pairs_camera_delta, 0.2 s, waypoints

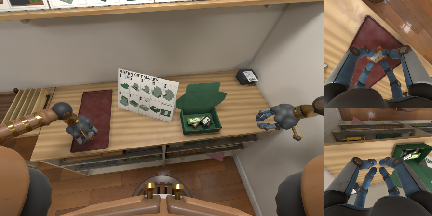R 571 80 812, -28 32 91, -74 -67 1, 18, tips 0 -19 179, 18 0 178, 0 19 178, -19 0 179. L -459 165 887, 0 54 84, -1 84 -54, 41, tips 0 29 177, 26 0 177, 0 -31 177, -25 0 177. Base. Head 1 57. Camera 922, 0 -54 -84

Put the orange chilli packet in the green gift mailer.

R: position x=+1 y=+0 z=+0 rotation rx=+0.0 ry=+0.2 rz=+0.0 grip=+1 thumb thumb_x=+0 thumb_y=+0 thumb_z=+0 index index_x=+0 index_y=+0 index_z=+0 middle middle_x=+0 middle_y=+0 middle_z=+0 ring ring_x=+0 ring_y=-1 ring_z=+0 | L: position x=+54 y=-6 z=+1 rotation rx=-0.1 ry=+0.3 rz=+0.4 grip=-16 thumb thumb_x=+0 thumb_y=-16 thumb_z=-8 index index_x=-25 index_y=+0 index_z=-15 middle middle_x=+0 middle_y=+27 middle_z=-14 ring ring_x=+25 ring_y=-1 ring_z=-15 | base forward=+0 left=+0 turn_left=+0.0
